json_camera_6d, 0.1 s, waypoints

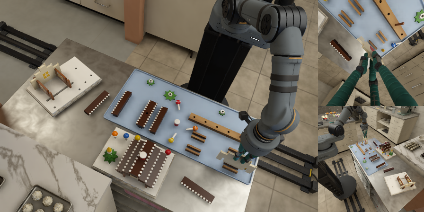R 290 183 947, -9 52 85, 42 -75 51, 14. Base. Camera 1008, 8 -52 -85
{"arm": {"position": [0.290, 0.183, 0.947], "rotation": [-0.904, -0.399, 0.153, 0.418, -0.754, 0.507], "gripper": 0.014}, "base": [0.000, 0.000, 0.000]}

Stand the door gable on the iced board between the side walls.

{"arm": {"position": [0.293, 0.168, 0.921], "rotation": [-0.901, -0.405, 0.155, 0.425, -0.753, 0.502], "gripper": 0.009}, "base": [0.000, 0.000, 0.000]}
